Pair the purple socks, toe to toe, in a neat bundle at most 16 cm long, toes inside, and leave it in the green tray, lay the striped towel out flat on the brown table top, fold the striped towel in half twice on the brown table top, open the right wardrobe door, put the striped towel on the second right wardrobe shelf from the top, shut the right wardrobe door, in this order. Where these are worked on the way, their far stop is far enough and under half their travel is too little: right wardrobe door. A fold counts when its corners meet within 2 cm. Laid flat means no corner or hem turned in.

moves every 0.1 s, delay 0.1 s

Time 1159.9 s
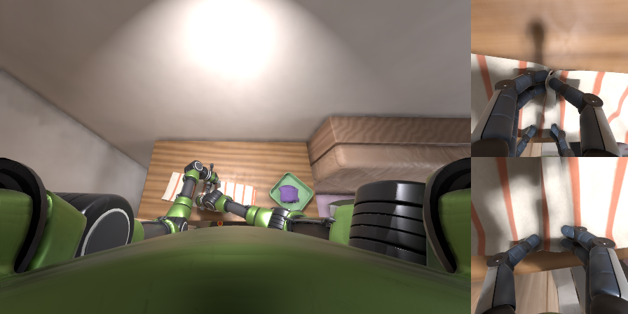C566 R453756283500600500599500486033t500475645i512526647m488525646e537654251 L459756316499600500599501485000t500508641i512490644m488490644e440655246 E500566

Rt500519493i500487496m500487496 Lt500492497i500507498m500507498
Rt500513495i500490497m500489497 L500502500t500494498i500505499m500506499
R500502499t500491503i500504502m500504502 Lt500496499i500504499m500505499
Rt500485505m500509503 Lt500497500i500503500m500503500
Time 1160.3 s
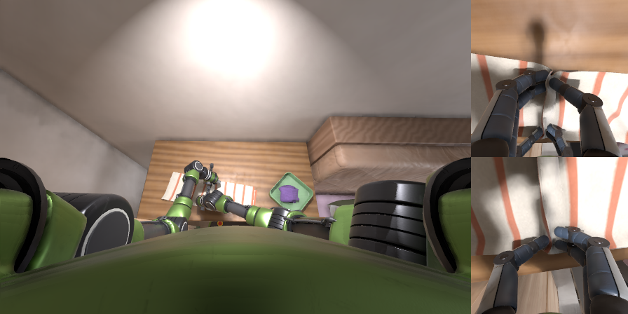C566 R454757283500600500599500486006t500491640i512515643m488514644e537654251 L459757316499600500599501485001t500508642i512490644m488490644e440655246 E500566

R501500499m500510503 L501500499t500498500i500502500
Ri500506502m500509503
Rt500497501i500506502 Lt500497499i500503499m500504499
R502501499t500498501m500507502
Ri500505501m500507502
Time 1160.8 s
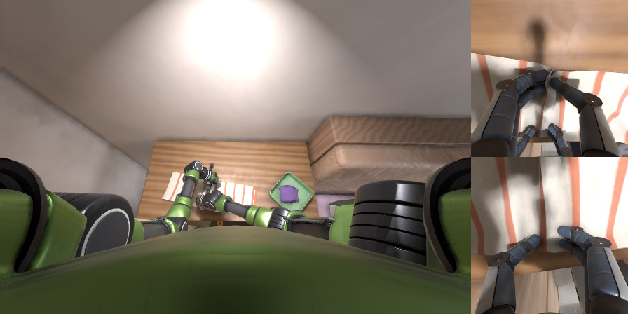C566 R453756283500600500599500486028t500476645i512522646m488521646e537654251 L459756316499600500599501485001t500508643i512490645m488490645e440655246 E500566

Ri500505501 Lt500498499m500503499
Rm500506502 Lt500500501i500501500m500501500
Lt500501501i500500501m500500501
Rt500500499 Lt500502502i500499501m500499501
Rt500506499i500496500m500497500 Lt500503502
Ri500495500m500495500 L500501500
R503503499t500510500i500488500m500495500
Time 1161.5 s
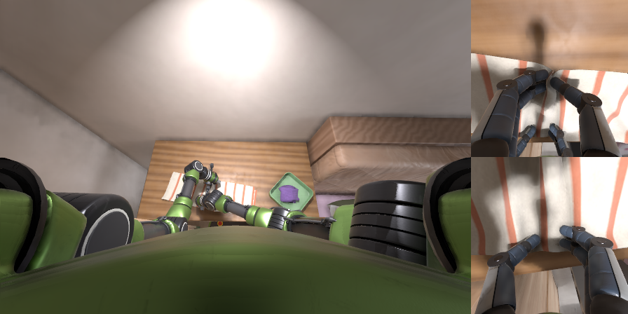C566 R453756283500600500599500486027t500478645i512523647m488522647e537654251 L459756317499600500599501485003t500510644i512490646m488489646e440655246 E500566

Rt500504501i500494500m500495500 Li500499501
Rt500504501i500494500m500495500
R500502499t500502500i500495500m500495500 L500501499
Rt500506500i500494500m500495500
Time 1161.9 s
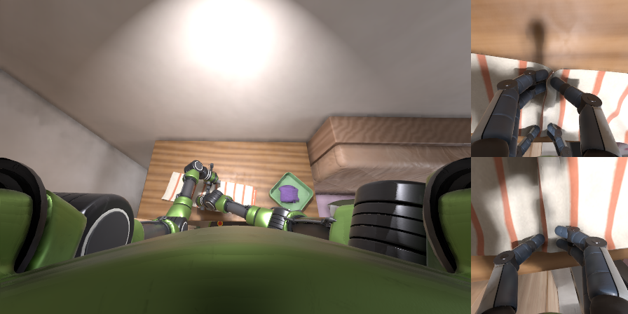C566 R453756283500600500599500486015t500484646i512516647m488517646e537654251 L459756317499600500599501485003t500510644i512490646m488489646e440655246 E500566

Ri500494500m500495500
R501502499t500506500i500494500m500495500
Rt500506500i500494500m500495500
Rt500506500i500494500m500495500
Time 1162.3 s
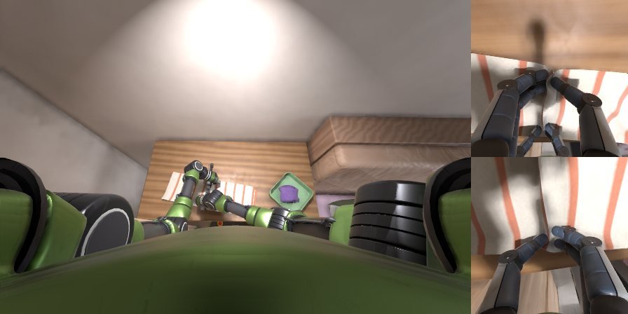C566 R453756283500600500599500486005t500490646i512511647m488513647e537654251 L459756317499600500599501485003t500510644i512490646m488489646e440655246 E500566

Rt500506500i500493500m500494500 Lt500502501
Rt500506499i500493499m500494499
Rt500502499i500498499m500493499
Rt500510495i500491496m500492497
Rt500518490i500484492m500486493
Rt500526484i500478489m500480490
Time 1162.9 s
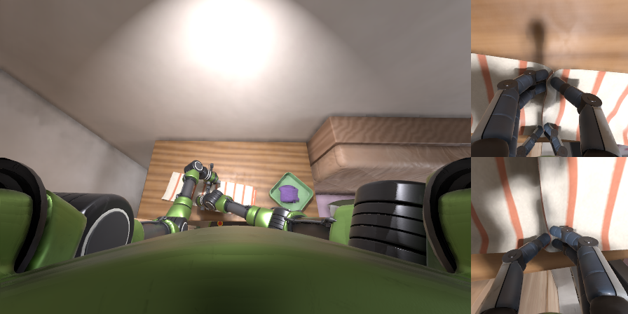C566 R453756283500600500599500486000t500493646i512509648m488510648e537654251 L459756317499600500599501485003t500510644i512490646m488489646e440655246 E500566

Ri500478489m500480490
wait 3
Lt500496499i500503499m500504499
Lt500488494i500509496m500510496
Lt500481490i500515493m500516493
Lt500480489i500516492m500517492
hold
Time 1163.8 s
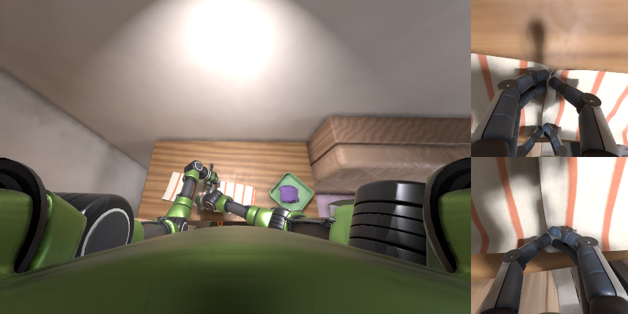C566 R453756283500600500599500486000t500494646i512508647m488510647e537654250 L459756316499600500599501485000t500508643i512492645m488491645e440655246 E500566

Li500515493m500516493
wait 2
R501499498 L500498500
R502497499 L500496500
R501494498 L500494500
R501492499 L501492500
R500488499 L501489499
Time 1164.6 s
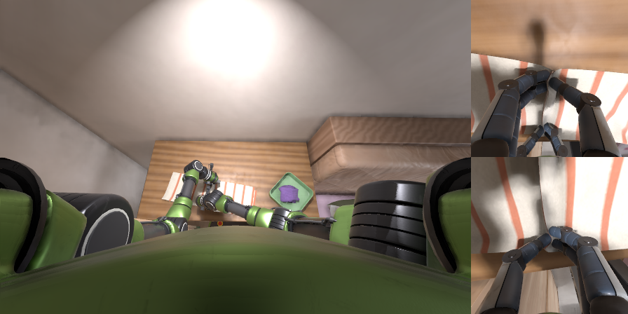C566 R454756283500600500599500486000t500494646i512507647m488510647e538654250 L459755316499600500599501485000t500507643i512492645m488491645e440655245 E500566

R500485498 L500485499
R500482498 L499482498
R500481499 L498481499
R500481499 L499481499
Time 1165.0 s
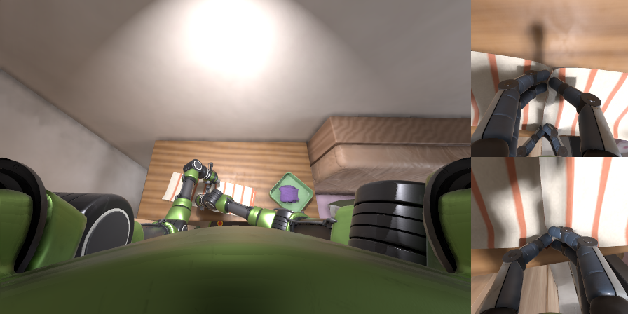C566 R454751283500600500599500486000t500496645i512507647m488508646e540654249 L459752316499600500599501485000t500507643i512492645m488491645e440655243 E500566

R499483499 L499482499
R500488499 L500486499
hold
hold
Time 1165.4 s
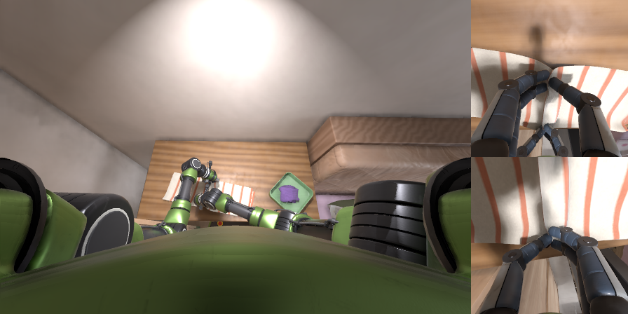C566 R453746283500600500599500486000t500496645i512507647m488508646e542654248 L459746316499600500599501485000t500507643i512492645m488491645e440655240 E500566

hold
hold
R500495499500500501500 L500496499500500501500
R499490499500500503500 L499491499500500502500
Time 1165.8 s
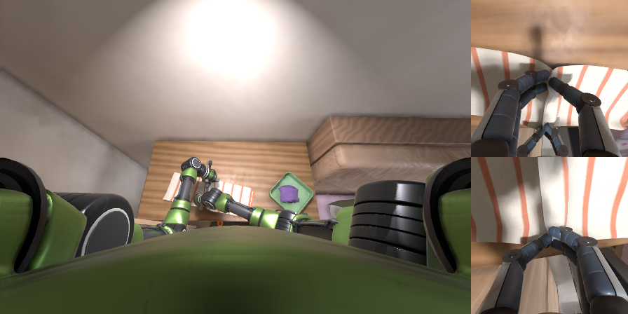C566 R453746283500600500599500486000t500496645i512507647m488508646e543654248 L459745316499600500599501485000t500507643i512492645m488491645e440655240 E500566

R498484499501500505500 L497484499501499503500
R497478499501499507500 L496477498501499505500
R496473498501499509500 L494472497501499506500
R495469498501499511500 L493469497501499507500
